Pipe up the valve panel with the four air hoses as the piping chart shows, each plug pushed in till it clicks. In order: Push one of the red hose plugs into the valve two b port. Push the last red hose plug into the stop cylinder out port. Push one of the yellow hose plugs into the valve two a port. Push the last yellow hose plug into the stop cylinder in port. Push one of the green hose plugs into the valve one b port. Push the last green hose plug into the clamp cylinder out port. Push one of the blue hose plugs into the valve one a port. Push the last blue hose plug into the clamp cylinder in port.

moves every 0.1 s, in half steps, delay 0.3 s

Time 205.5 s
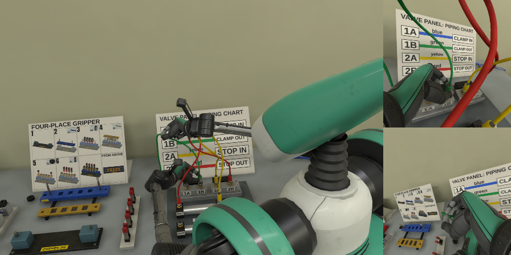C527 R467629492416553509511501599000t518535607i519551608m507544566r490542559l478541553e587627463 L499679492576563517508516402003t515467624i516442626m507455563r489457556l478458551e480657378

L501506498t500490497i501511496
L499510497t501488496i502513495
L499512497t501486495i502515494
L501512498t501484494i503517493
L501516498t501482494i503519492
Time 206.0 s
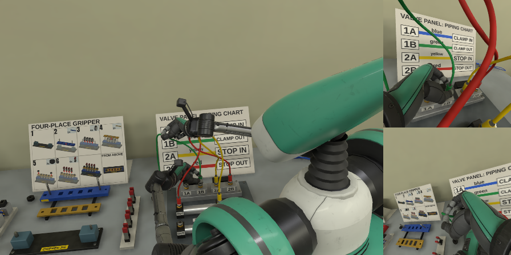C527 R467629492416553509511501599000t518535607i519551608m507544566r490542559l478541553e587627463 L499680491576563517508517402003t516466624i516442625m507455562r489457556l478458551e480658377

L499518497i503520492
L498518499
L498518499
hold
Lt498484494
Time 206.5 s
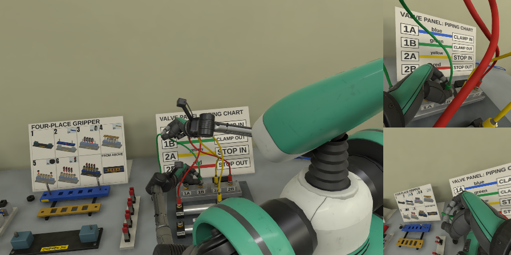C527 R467629491416553509511501599000t518535607i519551608m507544566r490542559l478541553e587627463 L499681491576563517508517402001t518464624i516442625m507455562r489457556l478458551e481658377

hold
Lt496487495i504520492
hold
hold
hold
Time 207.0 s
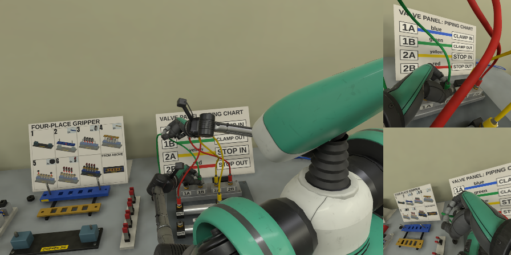C527 R467629492416553509511501599000t518535607i519551608m507544566r490542559l478541553e587627463 L500682491576563517508517402000t519462623i517444625m507455562r489457556l478458551e481658377

hold
L493506496
L493508496
L492510497
L492512497
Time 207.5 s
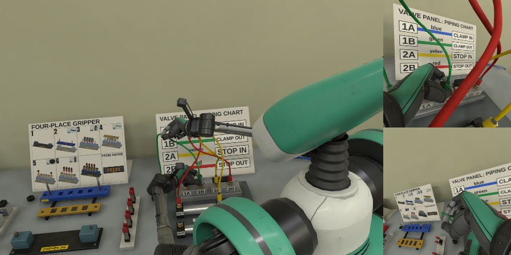C527 R467629492416553509511501599000t518535607i519551608m507544566r490542559l478541553e587627463 L500683491576563516508516402000t519461623i520446625m507455562r489457556l478458551e481658377

L493516496
L492518497
L491520496
L491522496
hold
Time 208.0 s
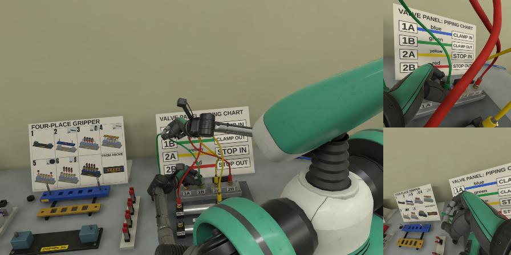C527 R467629492416553509511501599000t518535607i519551608m507544566r490542559l478541553e587627463 L500683491576563517508517402000t519460623i520446625m507455562r489457556l478458551e481659377

Lt498487495i499515493
hold
hold
hold
hold
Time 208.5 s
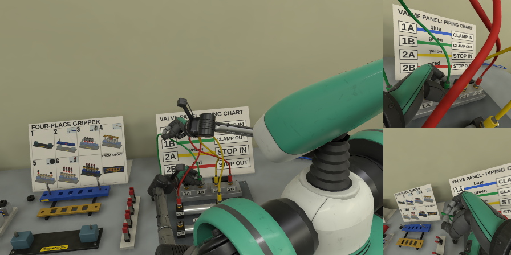C527 R467629491416553509511501599000t518535607i519551608m507544566r490542559l478541553e587627463 L500683491575563517507518402000t519459622i517446624m507455562r489457556l478459551e481659377

L496502502500500500500
hold
hold
L494502498t499486495i503515494
hold
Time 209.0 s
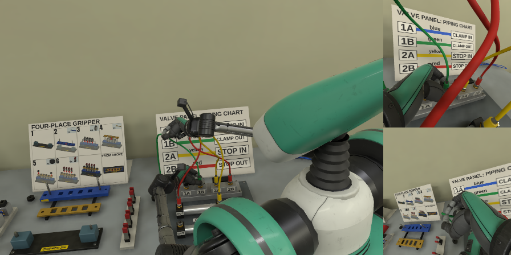C527 R467629492416553509511501599000t518535607i519551608m507544566r490542559l478541553e587627463 L501683492575564517507518402000t519459622i517447624m507455562r489457556l478459551e481659377

L500500500500500500500
hold
hold
Lt499485494i500515494
hold
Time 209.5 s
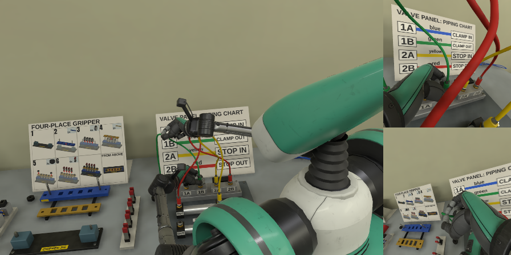C527 R467629492416553509511501599000t518535607i519551608m507544566r490542559l478541553e587627463 L501683491575564517507518402000t519459623i519448624m507455562r489457556l478458551e482659377

L500500500
Lt500484493
hold
Lt500488495i501511495
Lt500496499i501504499
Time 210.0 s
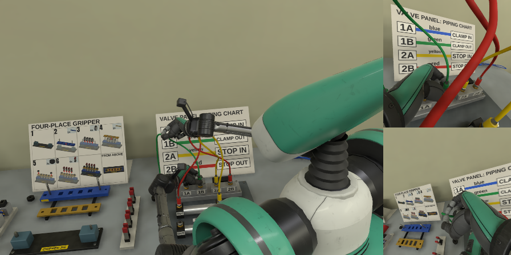C527 R467629492416553509511501599000t518535607i519551608m507544566r490542559l478541553e587627463 L501683492575564517507518402000t518459623i517448624m507455562r489457556l478458551e482659377

Lt500501500i501500500
Lt500502500i500499500
Lt500502500i500499500
Lt499502500i499498500
Lt499506501i499493500m500500502r500501501l500501501
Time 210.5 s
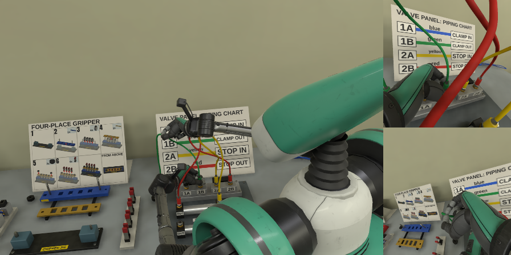C527 R467629492416553509511501599000t518535607i519551608m507544566r490542559l478541553e587627463 L501683492575564517507518402000t519461623i517446625m507455562r489457556l478458551e482659377

Lt498511501i499487500r500500503
Lt498510501i499489500m500502507r500501504l501502505
Lt498506500m499502508l501501504
Lm499501508r501503504l501502504
Lt498501500m500500502r501502504l501500504
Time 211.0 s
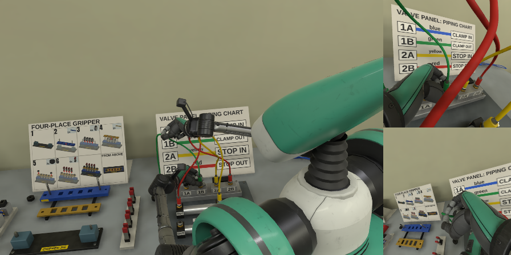C527 R467629492416553509511501599000t518535607i519551608m507544566r490542559l478541553e587627463 L501683492575564517507518402011t517471624i516435625m507455565r489457559l478460553e482659377

L500500500m500500502r500501504l501500504
L492502497498500499500m500500502r500500502l500499504
L485502493497498498500r500500502
L487492494
L492480497
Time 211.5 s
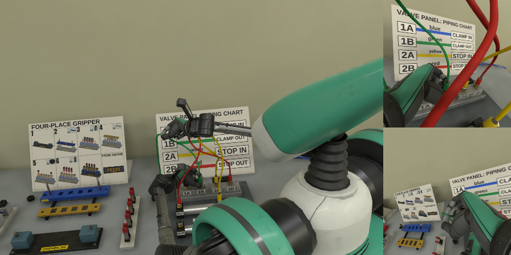C527 R467629492416553509511501599000t518535607i519551608m507544566r490542559l478541553e587627463 L501683492575564517507518402013t515473624i516432625m506457572r490460564l479461559e482659377

L497474501
L497478501l500501499
hold
hold
L500500500
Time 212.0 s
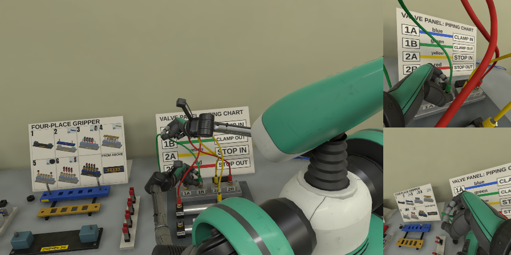C527 R467629492416553509511501599000t518535607i519551608m507544566r490542559l478541553e587627463 L498680491575563517508516402014t515473624i516432625m506457574r490460566l479460561e480658377

hold
hold
hold
hold
hold
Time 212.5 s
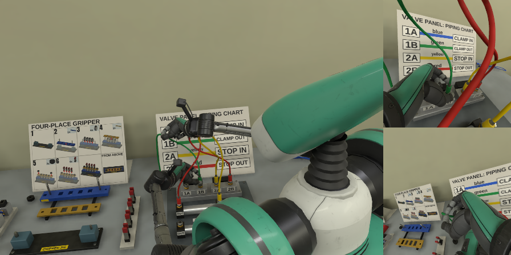C527 R467629492416553509511501599000t518535607i519551608m507544566r490542559l478541553e587627463 L498679491575563517508516402014t515473624i516432625m506457574r490460566l479461560e480658377

hold
L499504502i499500500
L498506503t500495499i500504499m500500499r500500499l500499499
Lt500499500i499500500m500499500r499500500l501500500
Lt500497501i500503501
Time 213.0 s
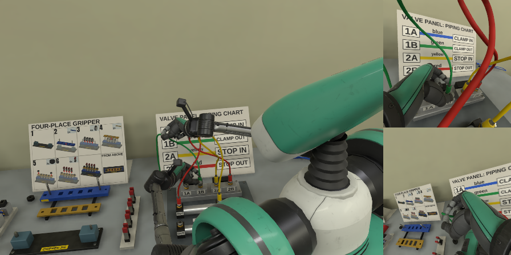C527 R467629492416553509511501599000t518535607i519551608m507544566r490542559l478541553e587627463 L498679491575563517508516402014t515473624i515432625m506457574r490460566l479461560e480658377

L502500501t500498501i500502501r500500501
Lt500496500i500504500m500500501
L500500500t500495500i500506500
Lt500495500i500506500
Lt500496500i501506500
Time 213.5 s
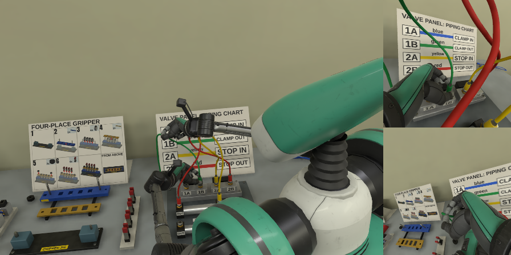C527 R467629492416553509511501599000t518535607i519551608m507544566r490542559l478541553e587627463 L498680491576563517508516402009t515470625i515435626m506456574r490460566l479461560e480658377

Lt500497499i501504499
Lt501491497i502510497m500500498r500500498l500499498
Lt501485495i502516494m500500497r500500497l500500497
Lt502483494i503517493m500500497r500500497
Lt501482494i503518493m500500497r500500497l501500497
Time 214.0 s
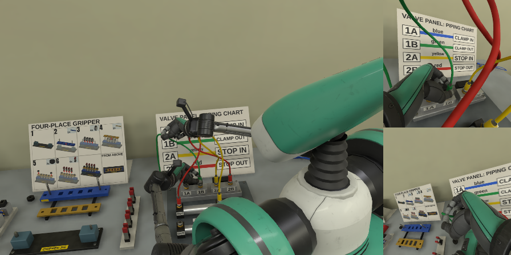C527 R467629492416553509511501599000t518535607i519551608m507544566r490542559l478541553e587627463 L498680491575563517508516402003t515466625i516440626m506456574r490460566l479461559e480658377

Lm500500497r500500497
Lm500500497r500500497l501499498
Lm500500497r500500497l500500498
hold
Lm500500497r500499497l500500498
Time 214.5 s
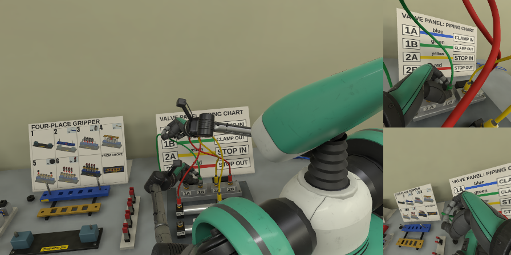C527 R467629492416553509511501599000t518535607i519551608m507544566r490542559l478541553e587627463 L498680491575563517508516402002t515466624i516441625m507456569r490460561l479461555e480658377

hold
Lt502481493i504518493m500500497l500499498
Lt502479492i504519492m500500497r499499499
L501500498i503520492m500499498l500499499
L501500498r500499499l500499499
L500504500
L498508499
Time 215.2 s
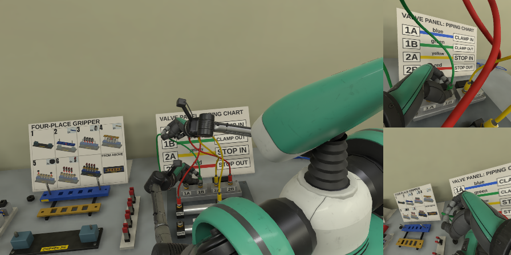C527 R467629492416553509511501599000t518535607i519551608m507544566r490542559l478541553e587627463 L498680491575563517508516402002t516465624i519441626m507456564r490459557l479460552e480658377

L497512498r499498499l500499500
L497516498
L499518497
L499520497
L499522497497500501500
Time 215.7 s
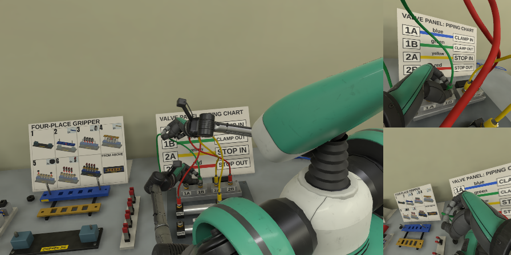C527 R467629492416553509511501599000t518535607i519551608m507544566r490542559l478541553e587627463 L498680491576563517508517402002t516465624i516441626m507455563r490458556l478459551e480658377

L501522498t499482493
hold
hold
hold
hold
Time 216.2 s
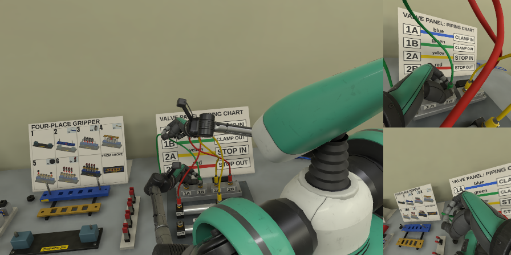C527 R467629491416553509511501599000t518535607i519551608m507544566r490542559l478541553e587627463 L497681491576563517508517402001t519464624i516440626m507455563r489457556l478458551e480658377

L499500502500500500500
hold
hold
L500502500t497481493i503521491
L500500500
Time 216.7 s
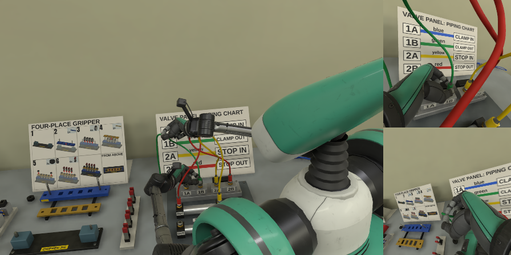C527 R467629492416553509511501599000t518535607i519551608m507544566r490542559l478541553e587627463 L497681491576563517508517402001t518464624i516441626m507455563r489457556l478458551e480658377

hold
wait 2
Lt498482494i504520492
Lt499491498i502510497
Lt500500499i499500500
Lt500501500i499499500
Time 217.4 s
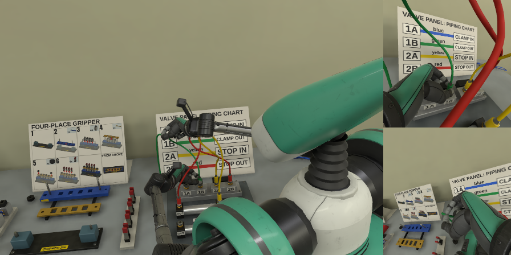C527 R467629492416553509511501599000t518535607i519551608m507544566r490542559l478541553e587627463 L498681491576563517508517402002t517465624i516441625m507455563r489457556l478458551e480658377

Lt499501500i499498500
Lt500502500
Lt499503500i499497500
Lt499506500i500495500m500500502r500501502l500500502
Lt499504500m500503505r500502506l501502505
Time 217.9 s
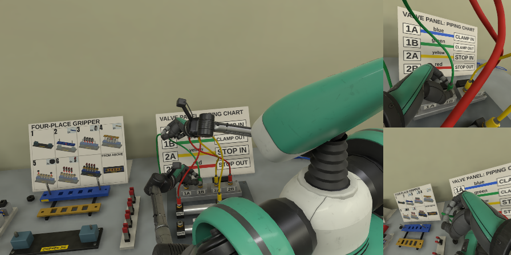C527 R467629492416553509511501599000t518535607i519551608m507544566r490542559l478541553e587627463 L497681491576563517508517402005t518467624i515439626m507455563r489457556l478458551e480658377

Lt498502500m500503506r500502504l501504505
Lm500501506r500502506l501502505
Lm500499505r500501505l500500503
Ll500499503
L498500499
